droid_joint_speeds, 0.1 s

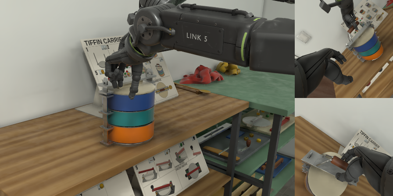R joints 101 -3 -114 68 76 -81 112, 603 33 224, -1 5 -100, 78 -62 -4, 38, tips 12 14 104, 20 65 105, 5 64 105, -8 34 57, -18 33 50. L joints 55 64 -57 102 84 -46 -12, 558 247 213, 14 -13 -98, -74 65 -19, 46, tips 13 -10 105, 20 -69 105, 6 -69 105, -8 -34 56, -18 -33 50. Torso joints 797. Base. Camera 366 941 414, 19 -94 -29, -98 -21 3

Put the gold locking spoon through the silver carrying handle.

[0.03, 0.00, 0.01, 0.01, 0.02, -0.02, 0.00, 0.53, 0.000, 0.000, 0.000, 0.000, 0.000, 0.000, 0.000, 0.000, 0.000, -0.010, -0.001, -0.012, 0.000, 0.000, 0.000, -0.06, -0.02, -0.11, -0.06, -0.02, 0.15, -0.06, 0.43, 0.000, 0.000, 0.000, 0.000, 0.000, 0.000, 0.000, 0.000, 0.000, 0.000, 0.000, 0.000, 0.000, 0.000, 0.000, 0.060, 0.000, 0.000, 0.00]
